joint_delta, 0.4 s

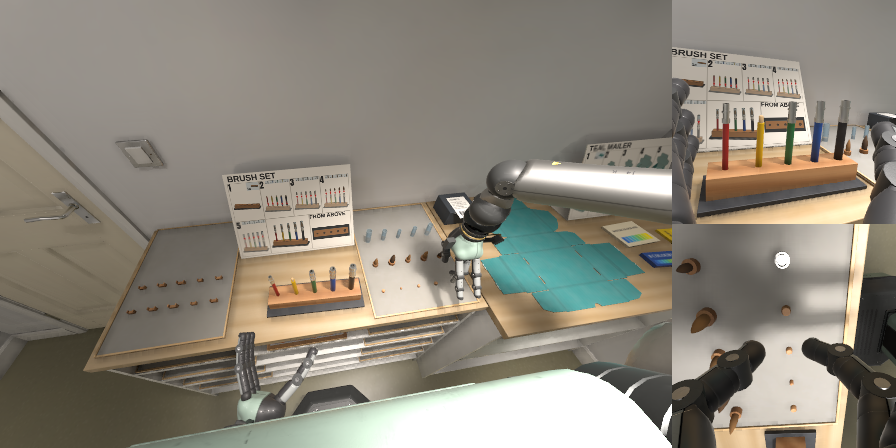R joints 113 68 -130 114 -70 1 -48, 433 -397 118, -1 0 -100, -100 -1 1, 26, tips 0 -23 145, 23 101 130, 0 21 147, -23 98 133. L joints -62 -8 2 120 -40 44 67, 268 93 164, 90 -32 31, -33 -94 0, 126, tips 0 76 145, 23 -74 147, 0 -74 147, -23 -74 147. Torso joints 831. Base. Head -8 48. Camera 129 -13 697, 66 -9 -74, -14 -99 0

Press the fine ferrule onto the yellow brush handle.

R376541554409543463382499t500501499i500502499m500500500r500505495 L503501501494500503500500t500500500i500499500m500500500r500500500 T503 B500500500
